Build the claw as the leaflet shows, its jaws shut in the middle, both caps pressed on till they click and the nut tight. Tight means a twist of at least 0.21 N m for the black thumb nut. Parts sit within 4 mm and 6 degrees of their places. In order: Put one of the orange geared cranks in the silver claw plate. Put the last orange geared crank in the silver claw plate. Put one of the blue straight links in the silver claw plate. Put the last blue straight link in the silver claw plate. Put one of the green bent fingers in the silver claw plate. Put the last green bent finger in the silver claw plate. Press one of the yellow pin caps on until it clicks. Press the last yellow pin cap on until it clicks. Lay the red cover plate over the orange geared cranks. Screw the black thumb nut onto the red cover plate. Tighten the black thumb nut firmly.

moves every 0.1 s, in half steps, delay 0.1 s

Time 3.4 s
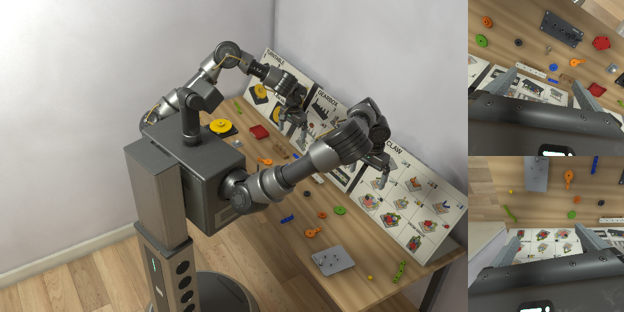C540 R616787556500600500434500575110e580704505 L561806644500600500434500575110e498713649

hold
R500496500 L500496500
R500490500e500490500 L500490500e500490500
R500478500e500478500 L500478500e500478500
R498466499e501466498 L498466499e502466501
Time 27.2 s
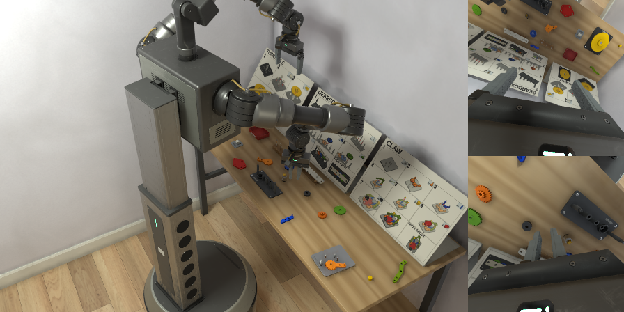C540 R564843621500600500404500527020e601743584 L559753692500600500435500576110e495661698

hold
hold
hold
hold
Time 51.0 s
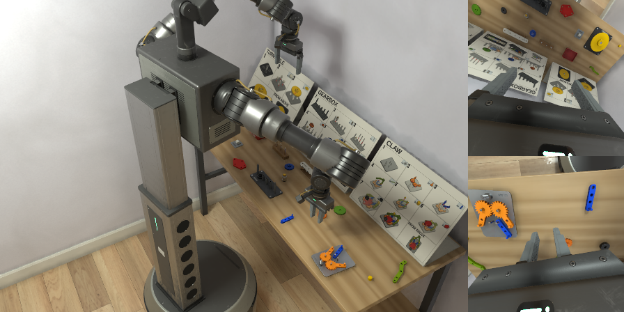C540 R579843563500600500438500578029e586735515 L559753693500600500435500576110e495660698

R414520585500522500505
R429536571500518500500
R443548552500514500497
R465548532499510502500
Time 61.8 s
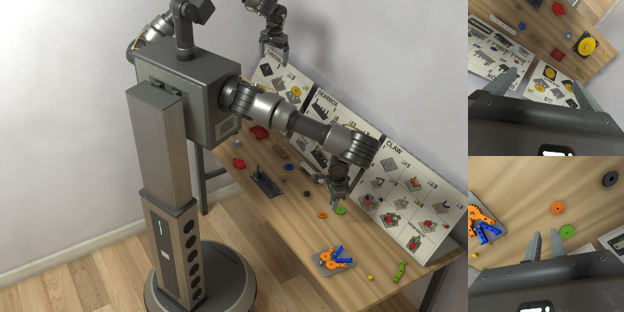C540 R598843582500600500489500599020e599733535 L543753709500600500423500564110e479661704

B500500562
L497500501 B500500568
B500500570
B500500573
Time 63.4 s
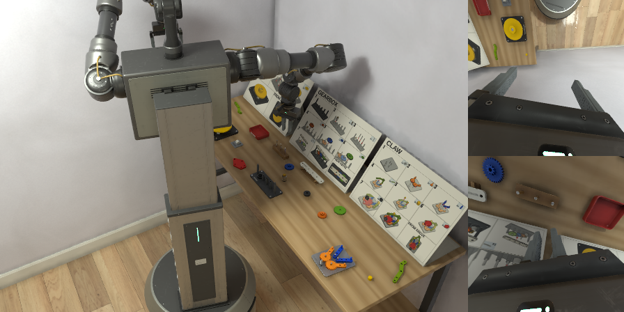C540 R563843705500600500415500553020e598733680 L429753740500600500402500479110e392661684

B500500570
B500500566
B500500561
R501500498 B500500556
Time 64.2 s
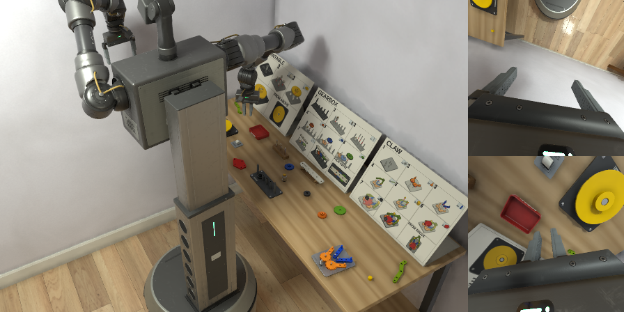C540 R516843739500600500401500515020e561733728 L379753718500600500419500442110e368661655

B500500528
R503500499 B500500521
L502500501 B500500514
R503500499 B500500507
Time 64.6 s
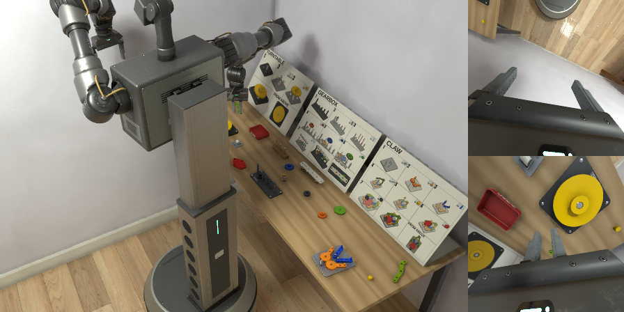C540 R504843744500600500400500506020e550733737 L369753711500600500424500435110e364661648

hold
hold
hold
hold
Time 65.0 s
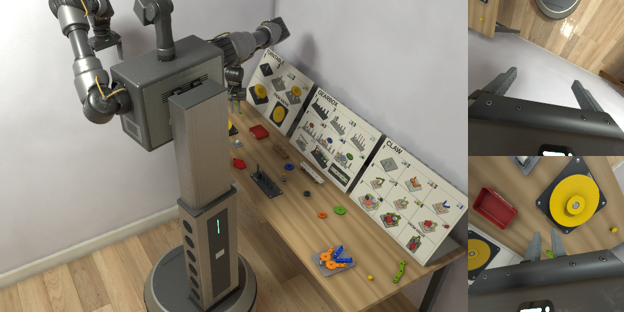C540 R503843745500600500400500505020e549733738 L368753710500600500425500434110e364661647

hold
R501500513500496500504
R503500528500492500506
R505500555500486500500
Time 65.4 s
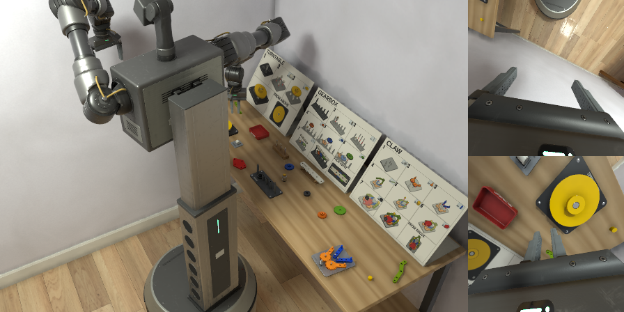C540 R503843745500600500400500505020e549733738 L368753710500600500425500434110e364661647

R508500581500480500511
R510500606500474500500
R512502619500470500500
R513510620500470500500
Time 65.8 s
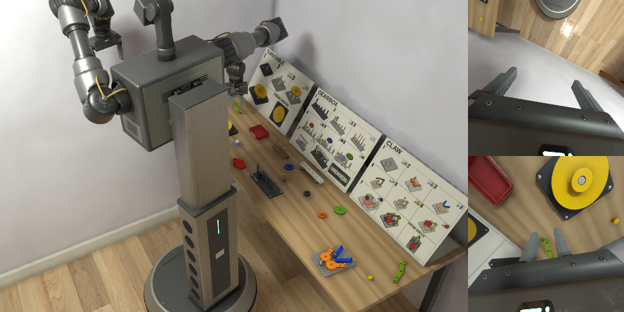C540 R505843761500600500400500491031e546733740 L368753710500600500425500434110e364661647

R512520615501470498500
R511536595501474498500
R507546571503482499500
R505546544503488499500
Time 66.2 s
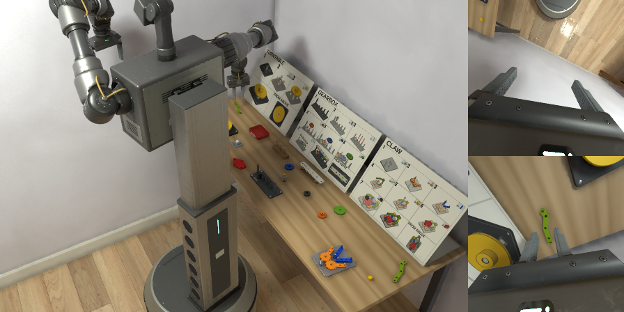C540 R507847783500600499404500471031e535739745 L368753711500600500425500434110e364661647

R504540524
R503530507
R502518501
hold
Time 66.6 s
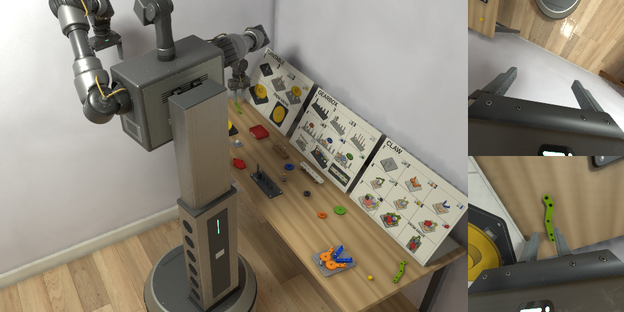C540 R508855790500600500406500466031e528745747 L368753711500600500425500434110e364661647

hold
hold
R494508501
R488518500500498500500
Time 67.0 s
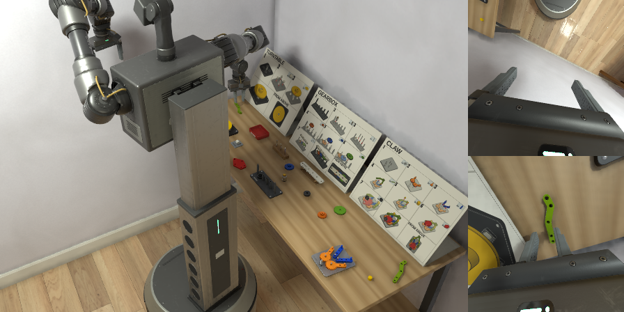C540 R508856790500600500406500466031e527746747 L368753710500600500425500434110e364661647

R487530501
R492536502
R496532500e475520503
R498524499
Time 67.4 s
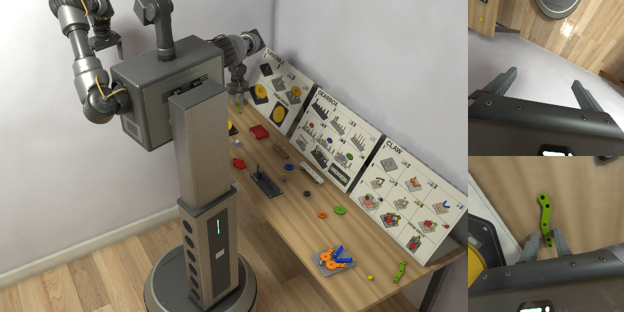C540 R506863790500600500406500465031e523750747 L368753711500600500425500434110e364661647

R498510499
hold
R500500500
R500500500500500500469
R500500500
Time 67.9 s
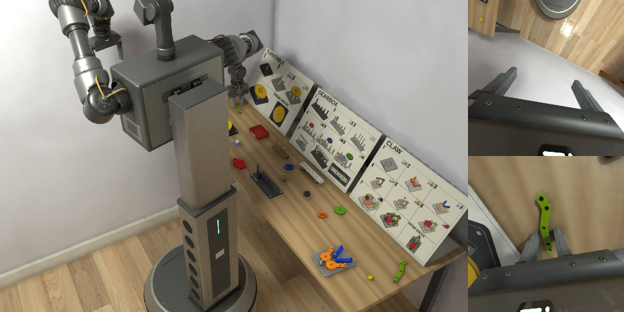C540 R506865790500600500406500465031e521752747 L368753710500600500425500434110e364661647

hold
hold
hold
hold
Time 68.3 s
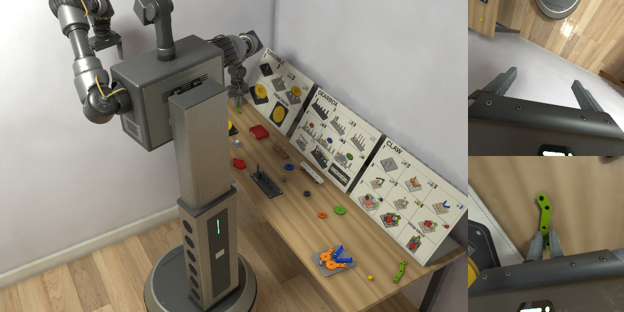C540 R506865790500600500406500465013e521752747 L368753711500600500425500434110e364661647

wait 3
R500492500
R500480500
R499464497500498500500
R497450493500494500500
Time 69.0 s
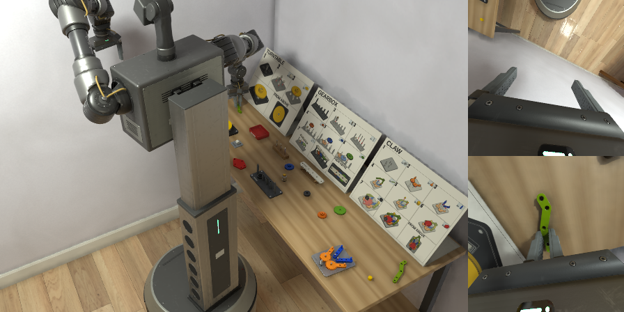C540 R506863790500600500406500465013e522751748 L368753711500600500425500434110e364661647

R494436480500480500500
R490430460500462500500
R482428436498438499500
R475428417497420501500
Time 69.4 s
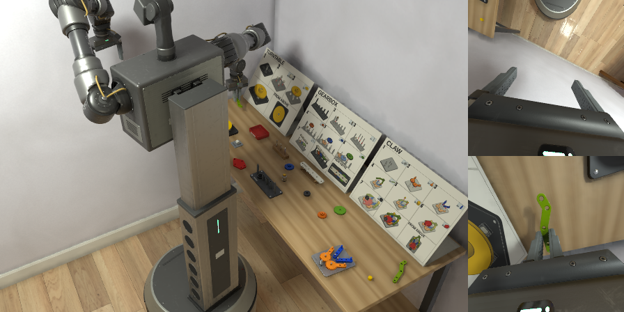C540 R505851786500600501412501452013e531741747 L368753711500600500425500434110e364661647

R470428405497408501500
R471430401498404499500
R471438408498408499500
R475448420497422501500
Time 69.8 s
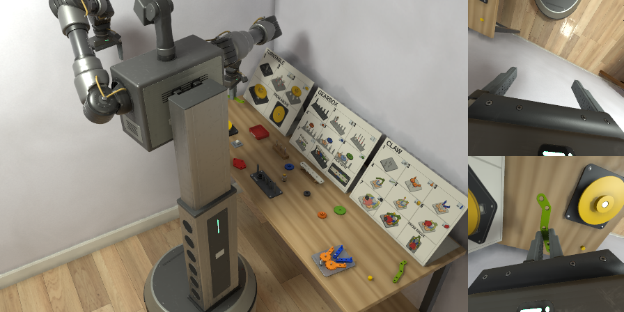C540 R499837768500600501455501410013e542732743 L368753710500600500425500434110e364661647

R480462442497444501500
R487476461498462499500
R493488481
R497496493500494500500
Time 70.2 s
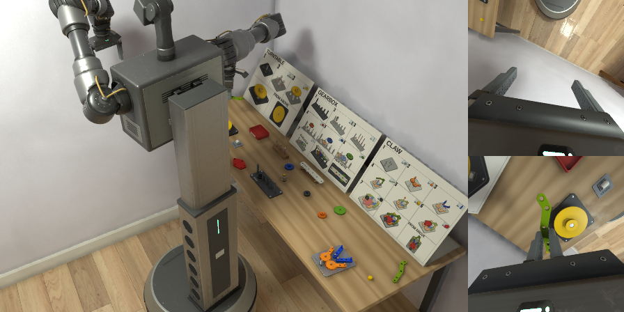C540 R495828755500600500497500400013e546728741 L368753710500600500425500434110e364661647

hold
hold
hold
B500500497
B500500488
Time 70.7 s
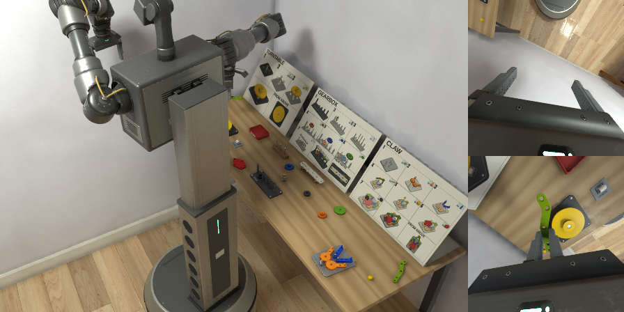C540 R495828754500600500500500400013e546728741 L368753710500600500425500434110e364661647

B500500475
R503500499 L504500500 B500500462
B500500450
R506500499 L506498502 B500500441
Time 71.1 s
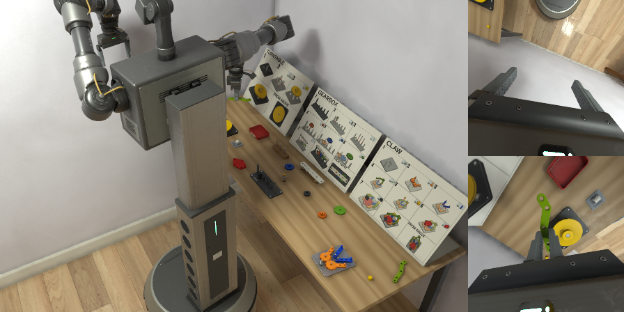C540 R507828750501600500491500400013e555728735 L378753718500600500419500441110e367661653

B500500433
R501500498 B500500429
R501500498 B500500427
B500500426
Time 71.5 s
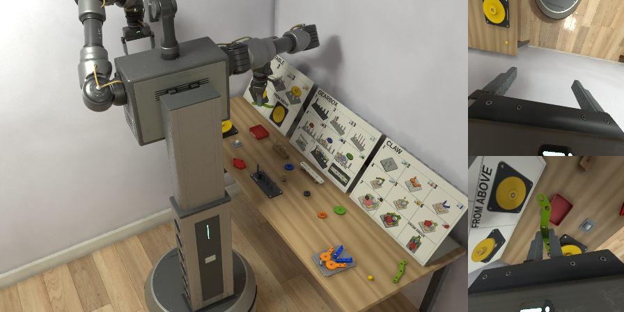C540 R537828736500600500470500404013e578728712 L403753731500600500409500459110e378661670

L501500498 B500500428
B500500433
B500500440
R497498501 L496500500 B500500449
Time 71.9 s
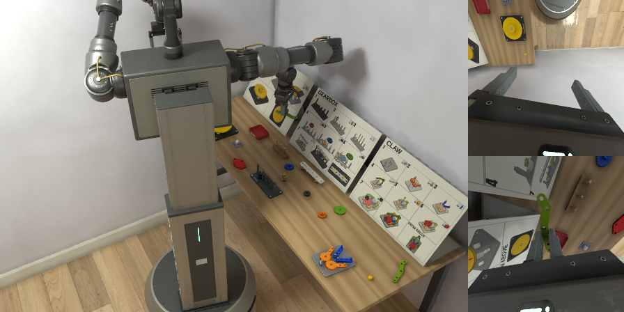C540 R563828716500600500451500413013e598728682 L431753740500600500402500479110e393661685

B500500460
B500500472
R496498502 B500500485
R495498504 L494500501 B496500496
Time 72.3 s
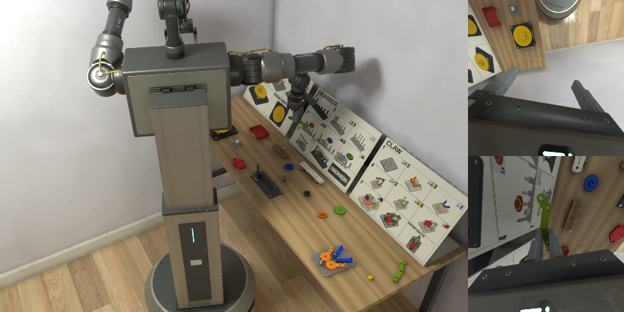C540 R573828704500600500442500419013e607728663 L445753741500600500401500490110e404661692

B485500500
B470500501
B457500501
B449500500
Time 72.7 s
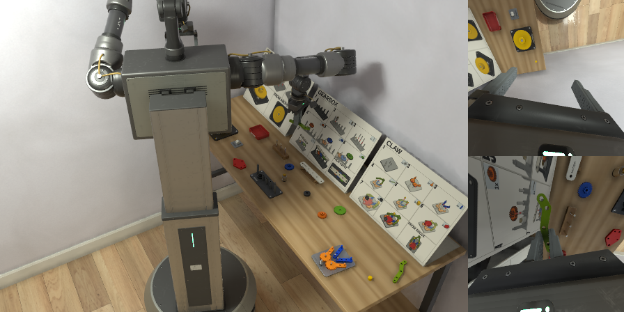C540 R574828696501600499441500419013e607728656 L446754735500600499400500491110e405661686

R501496487 B444500500
B446500500
B452500500
B463500500
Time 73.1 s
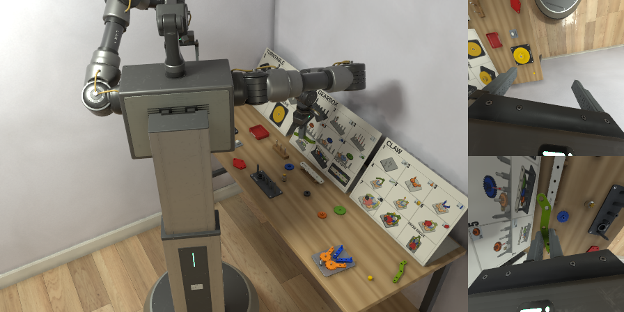C540 R577828670500600501441501419013e610728632 L448752708500600501400500491110e407661663

B477500500
B491500499
B499500493
B501500482
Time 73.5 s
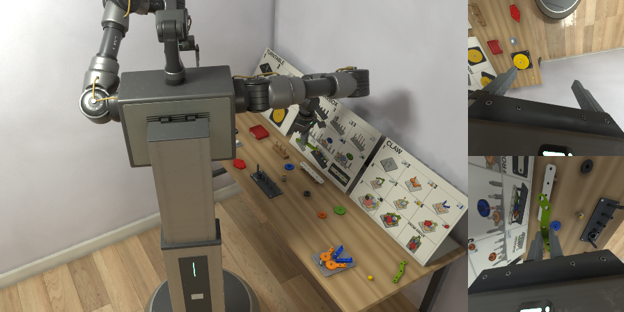C540 R578828661500600501441501419013e611728621 L449752700500600501400500491110e408661652

L501502503 B501500469
R503500495 B500500458
R505498492 L506496490 B500500449
B500500441
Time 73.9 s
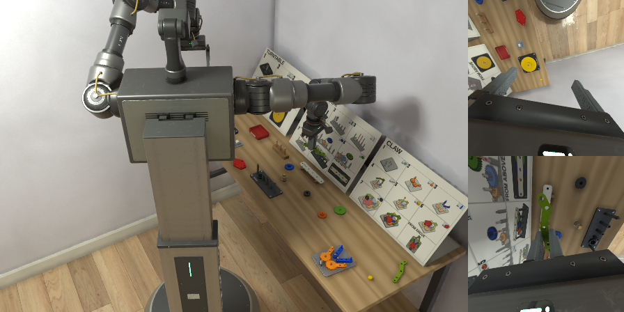C540 R585828653501600500434500424013e615728609 L460753702500600500400500499110e415661656

R501500498 L503500499 B500500434
B500500428
B500500425
B500500423
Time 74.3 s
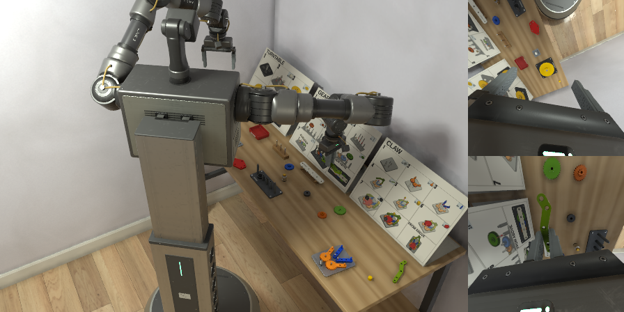C540 R601828621500600500419500441013e620728577 L491753697500600500402500522110e434661662

B500500424
B500500424
B500500428
B500500434
